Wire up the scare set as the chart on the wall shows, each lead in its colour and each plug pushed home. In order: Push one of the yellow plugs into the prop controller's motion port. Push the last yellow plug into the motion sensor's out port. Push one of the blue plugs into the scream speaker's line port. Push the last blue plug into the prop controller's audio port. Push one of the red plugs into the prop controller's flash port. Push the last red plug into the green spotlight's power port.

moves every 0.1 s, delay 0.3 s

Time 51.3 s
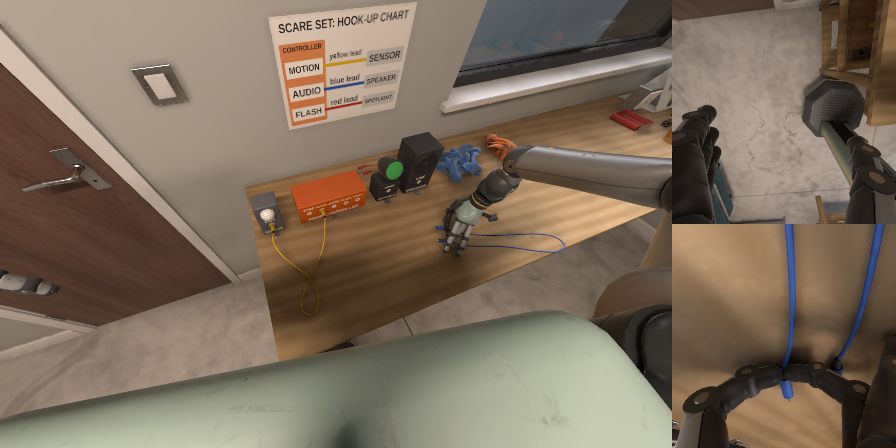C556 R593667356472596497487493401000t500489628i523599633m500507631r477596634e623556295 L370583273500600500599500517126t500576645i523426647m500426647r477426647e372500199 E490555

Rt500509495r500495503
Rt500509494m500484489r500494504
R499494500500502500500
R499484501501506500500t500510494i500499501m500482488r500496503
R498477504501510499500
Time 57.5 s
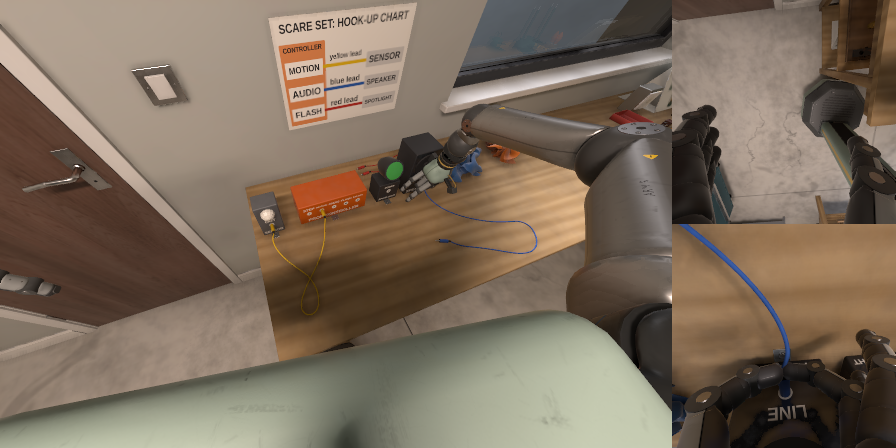C556 R579656394488598517407495464000t500490630i523578645m500506632r477578645e604557314 L370584273500600500599500517126t500576645i523426647m500426647r477426647e372500199 E490555

R500497498
hold
Rt500521483
Rt500514488i500507497m500478480r500506497
R499497498t500501495i500516491m500496492r500517491
R499497499t500491500i500519488m500511498r500520488
Rt500489500m500513498r500516489
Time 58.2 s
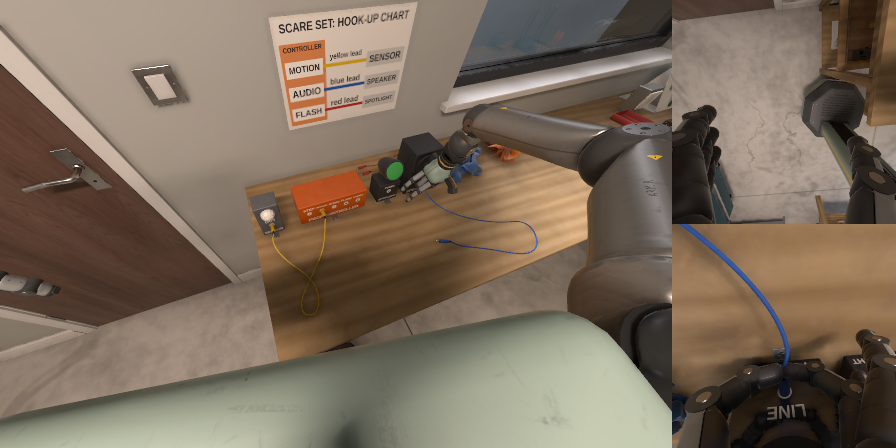C556 R579656393488598518407495464000t500490630i523578645m500506632r477578645e605557313 L370584272500600500599500517126t500576645i523426647m500426647r477426647e372500198 E490555

R500497499t500489501i500512491m500514501r500511491
R501497498500499500500t500495500i500508494m500507501
R502492493500496500500e505493498
R504486486500492501500m500499500e512488491
R507486478501487501500
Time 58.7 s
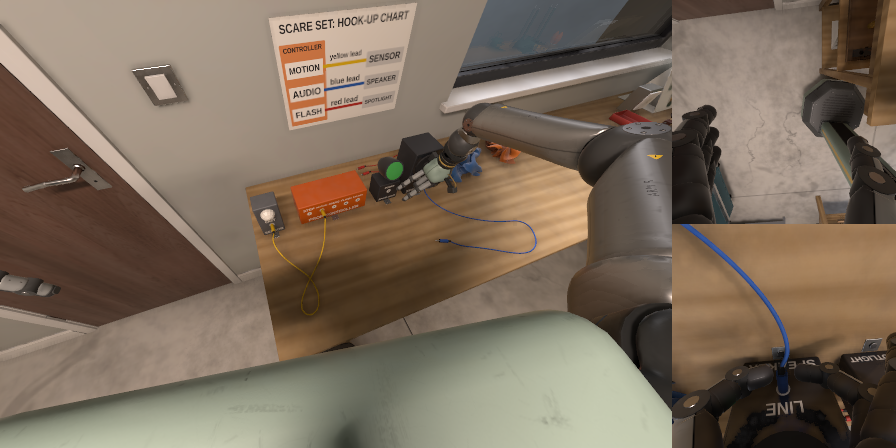C556 R579655394488598518407495464021t500480630i523600632m500518630r477600631e605557314 L370584273500600500599500517126t500576645i523426647m500426647r477426647e373500199 E490555

R509491472501483501500
R509496469500481501500
R509498469500480501500
R509501469500480501500
R509502469501481501500
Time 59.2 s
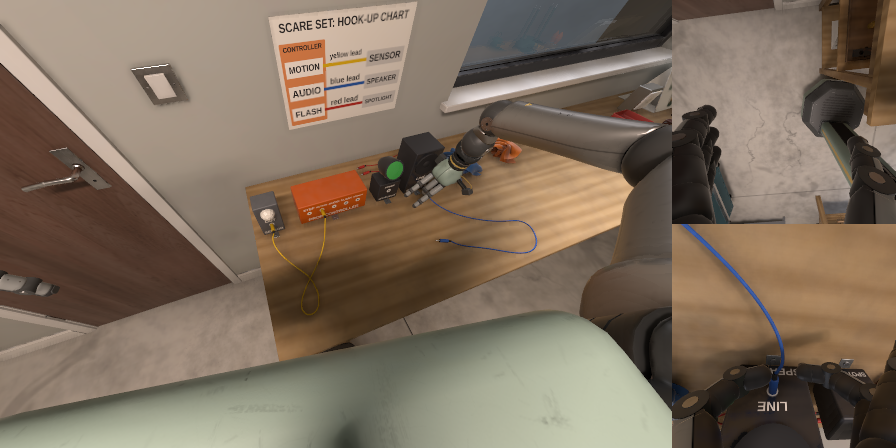C556 R582649384483597516417495444021t500479629i523603629m500518630r477602629e613552307 L370583273500600500599500517126t500576645i523426647m500426647r477426647e373500199 E490555

R509501468501481501500
R509500468500481501500
R509501469500481501500
R508501470500481502500
R508501470499481502500
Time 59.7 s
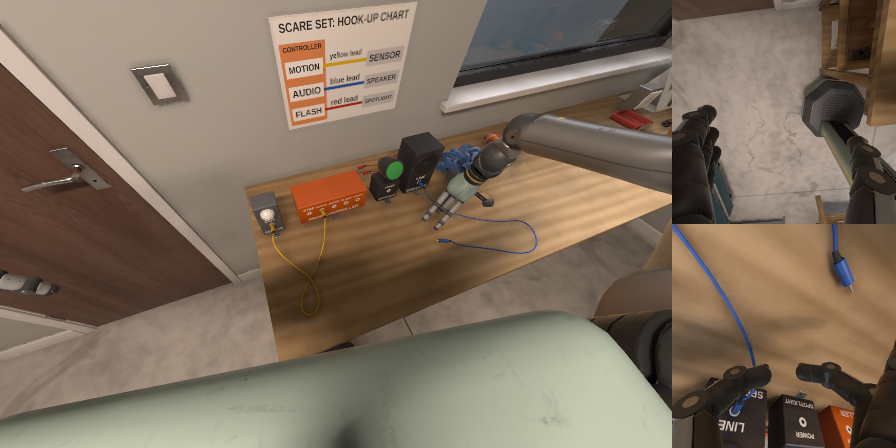C556 R586650367477597510443495418021t500479629i523603629m500518630r477602629e623551296 L370583273500600500599500517126t500576645i523426647m500426647r477426647e372500199 E490555

R508502470499481501500
R509502471500482501500
R510502471500482501500
R507503477500485501500
R504504486500490501500
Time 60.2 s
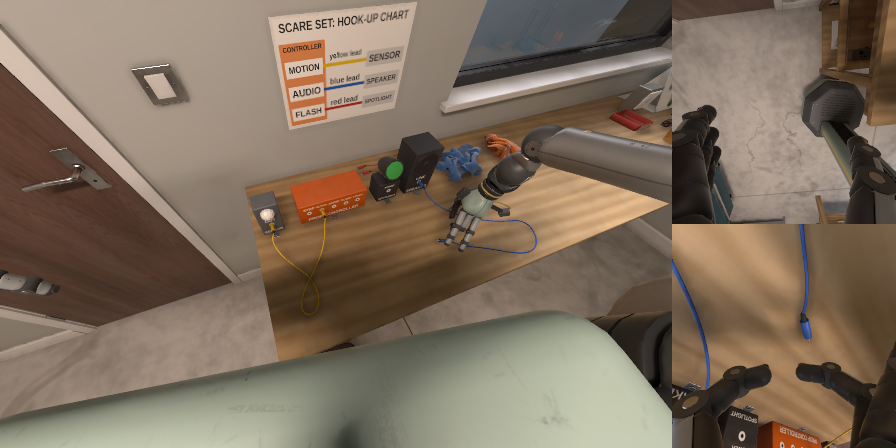C556 R591651351473596500476493403021t500479629i523603629m500518630r477602629e629552286 L370583273500600500599500517126t500576645i523426647m500426647r477426647e372500199 E490555

R502503493
Re499496502
Le500499501
R499499500500499500500e499498503
hold
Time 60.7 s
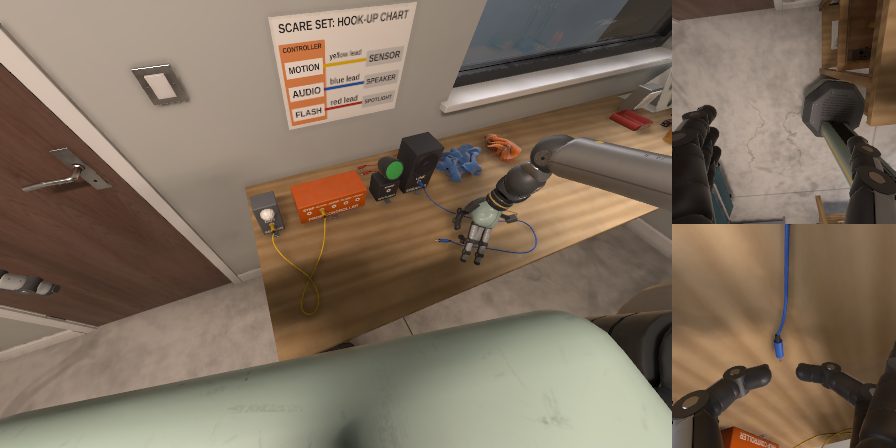C556 R594653343472596495495493400021t500479629i523603629m500518630r477602629e632553281 L370584273500600500599500517126t500576645i523426647m500426647r477426647e372500199 E490555

R499497500500500500500
hold
R500501499t500502500m500499501
R499508499500501500500t500502499i500499501m500497499r500499501
R498515499t500501500i500499500m500499500r500501500
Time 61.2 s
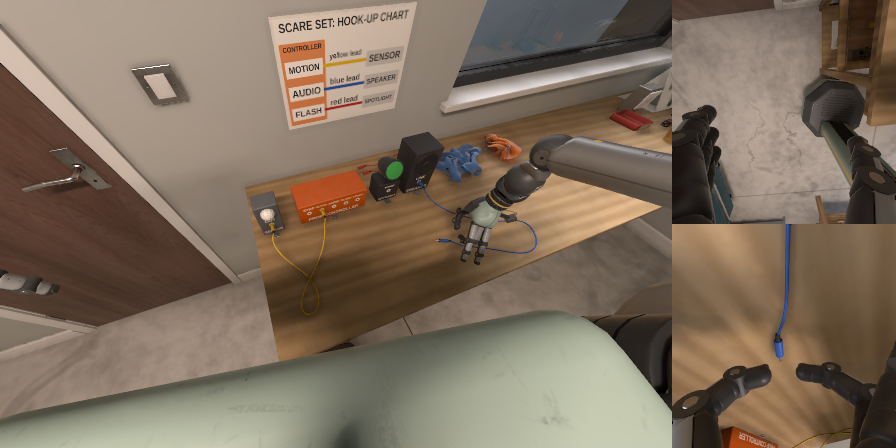C556 R593653343472596495495493400021t500479629i523603629m500518630r477602629e632552282 L370583273500600500599500517126t500576645i523426647m500426647r477426647e373499199 E490555

R499520499500501499500
R500521499500501499500i500501499
R500517498500501500500i500504496
R500513498i500504496
R499510499i500504496
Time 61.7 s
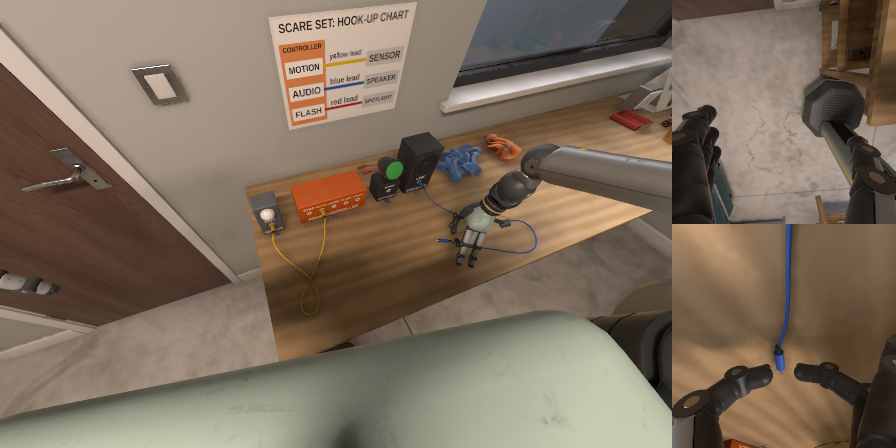C556 R593660343473596494494492400019t500480629i523599632m500517630r477603629e631553284 L370583273500600500599500517126t500576645i523426647m500426647r477426647e373500199 E490555

R499508499i500502498
R500505500
R500503500
R500501499
hold
